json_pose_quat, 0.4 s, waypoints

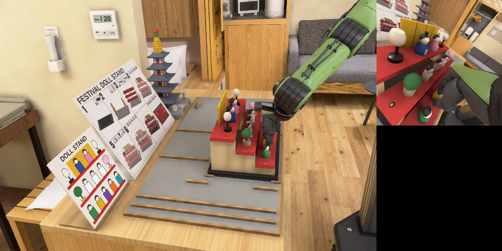R 385 -571 88, 0 -10 -100, -96 -26 2, 10, tips 15 29 125, 15 64 125, 7 44 69, -11 41 60. Base. Camera 1283 -532 592, -85 -27 -45, -27 96 -7
{"arm": {"position": [0.385, -0.571, 0.088], "rotation": [0.039, 0.794, -0.606, 0.031], "gripper": 0.010, "thumb": [0.015, 0.029, 0.125], "index": [0.015, 0.064, 0.125], "middle": [0.007, 0.044, 0.069], "ring": [-0.011, 0.041, 0.060]}, "base": [0.000, 0.000, 0.000]}

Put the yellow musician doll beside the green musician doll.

{"arm": {"position": [0.384, -0.572, 0.083], "gripper": 0.000, "thumb": [0.015, 0.035, 0.123], "index": [0.016, 0.059, 0.124], "ring": [-0.010, 0.041, 0.061]}}
